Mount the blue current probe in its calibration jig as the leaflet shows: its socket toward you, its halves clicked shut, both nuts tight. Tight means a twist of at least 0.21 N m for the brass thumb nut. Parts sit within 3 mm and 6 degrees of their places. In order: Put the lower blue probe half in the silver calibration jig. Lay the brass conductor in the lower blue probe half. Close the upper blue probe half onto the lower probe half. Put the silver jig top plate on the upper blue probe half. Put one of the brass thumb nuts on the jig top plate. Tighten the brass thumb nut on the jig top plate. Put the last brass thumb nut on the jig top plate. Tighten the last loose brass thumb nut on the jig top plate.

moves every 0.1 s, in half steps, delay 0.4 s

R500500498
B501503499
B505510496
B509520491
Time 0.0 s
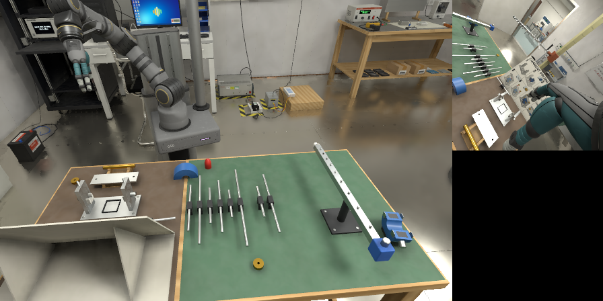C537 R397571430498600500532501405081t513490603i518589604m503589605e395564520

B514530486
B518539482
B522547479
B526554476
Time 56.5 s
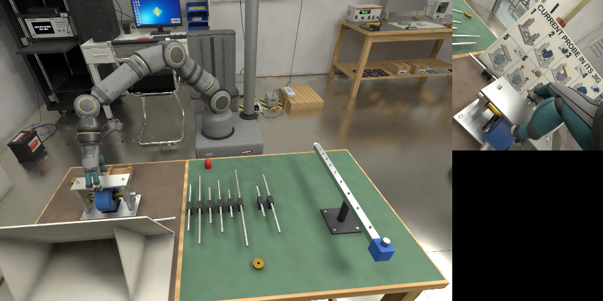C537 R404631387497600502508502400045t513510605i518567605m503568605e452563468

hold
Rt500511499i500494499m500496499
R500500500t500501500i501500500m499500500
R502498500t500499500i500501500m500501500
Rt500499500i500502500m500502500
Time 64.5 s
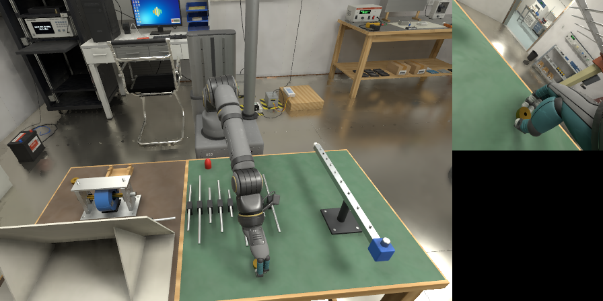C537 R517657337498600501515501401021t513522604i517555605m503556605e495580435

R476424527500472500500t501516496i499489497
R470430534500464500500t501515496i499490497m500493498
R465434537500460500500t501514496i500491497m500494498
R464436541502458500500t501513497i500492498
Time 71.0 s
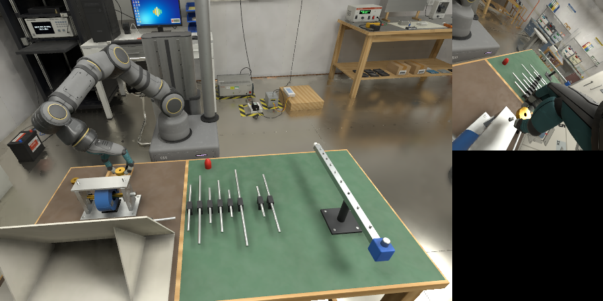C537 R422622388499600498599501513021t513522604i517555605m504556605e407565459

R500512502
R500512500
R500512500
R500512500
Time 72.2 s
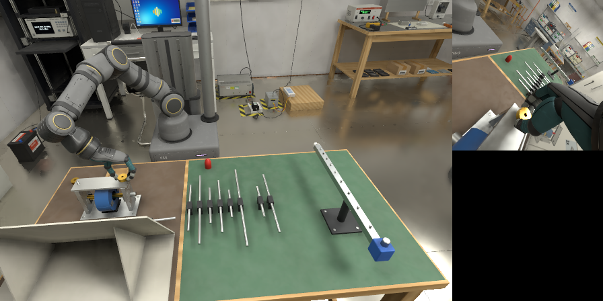C537 R421628389499600499599501513021t512522604i517555605m504556605e406565459

R502498498500592500500
R502498498500606500500
R500498498500614500500
R500498498500616500500
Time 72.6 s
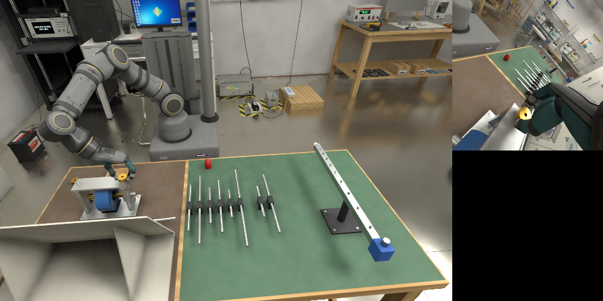C537 R421628389499600499600501498021t512522604i517554605m504556605e407563462

R500498498500616500500
R500498498500616500500
R500500498500616502500
R498498498500616502500e625496526
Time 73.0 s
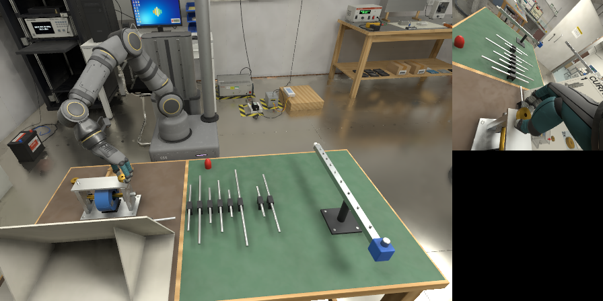C537 R421628389498600500581501442021t512522604i518554605m504556605e416555471

R500496498498616502500
R498496498498616500500t503512497e662534489
R498496498500616500500
R498500498502616500500
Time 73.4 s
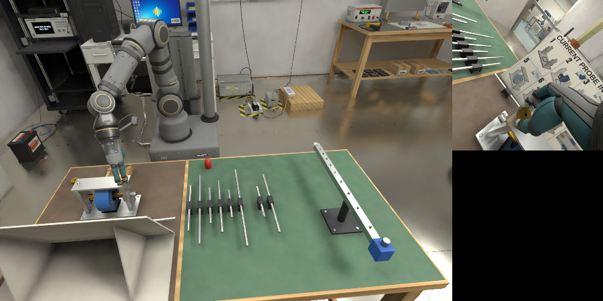C537 R421628389498600502512502401021t511522604i518555605m504557605e443548480

R498500498502618500500
R498500500502618502500t501510497
R498500500500618500500
R498500500500616500500
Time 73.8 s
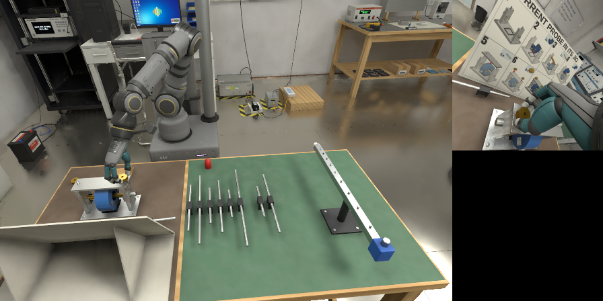C537 R421628389500600501450501414021t513523604i518556605m504557606e465553478

R498498500500616500500t501511497
R500498502502614500500t501509498i500493498m500495499e476554415
R500498502502598500500t500503500i500498500m500498500
R500498502500570500500t500499500i500501500m500501500e463502453
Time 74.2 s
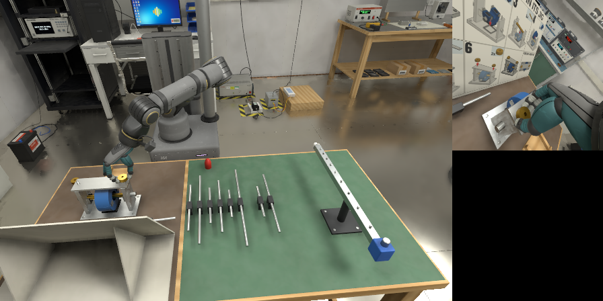C537 R421628389502600501402502479021t513523604i518556605m504557605e491582460

R500500502500514500500t500498500i499501500m500501500e486478497
R502500500500460500500t500498500i499502500m500502500
R502498500500414500500t500498500i500502500m500503500
R502498500500388500500t500495500i500506500m500506500
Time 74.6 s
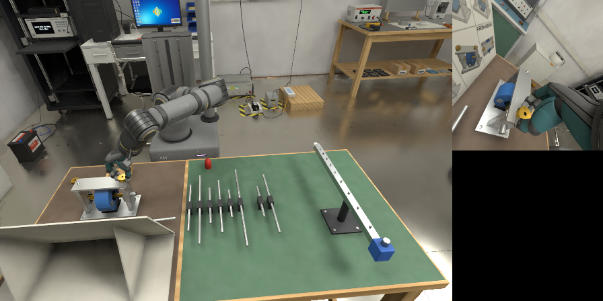C537 R421628389501600501408501540023t513522604i518557606m503558606e487589447

R500498500500376500500i500506499m500505499
R500500500500372500500i500504499m500503499
R500500502500372500500i500501500
R500500502498372500500
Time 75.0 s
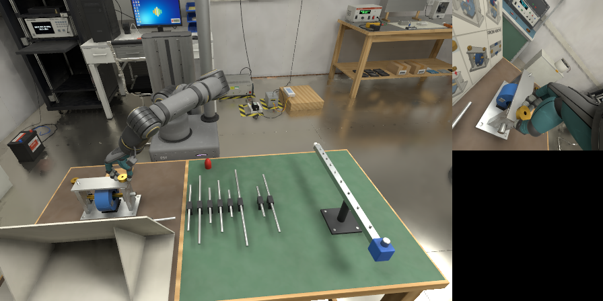C537 R421628389501600502400501501029t513519604i518560606m503561606e489581457

R502500502498374500500m500499500
R500502502498374500500i500499500e309420558
R498506502500378500500
R496508501500382500500
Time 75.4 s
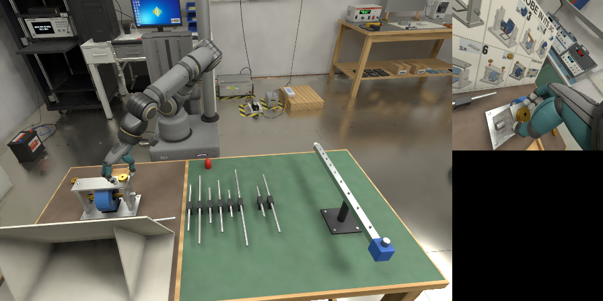C537 R421627389500600502430502429036t513516604i518564605m503564605e475559475

R498506500500382500500
R498500500500378500500
R498498500498374500500
R496496501498372500500t500501500i500498500m500499500
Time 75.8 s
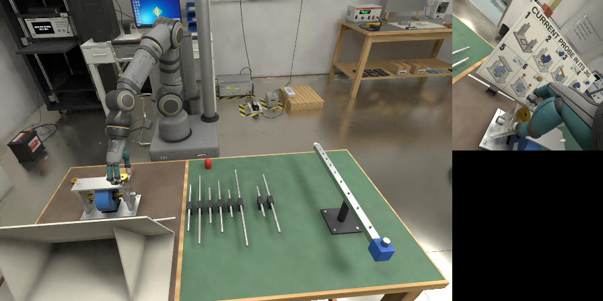C537 R422628389499600501491501400035t513516604i518563605m503563605e450549482

R496496501498372498500t500505500i500495500m500495500
R496498501500376500500i500495500
R496498499500394500500i500495500m500495500
R498498500500418500500t500504500i500496500m500496500
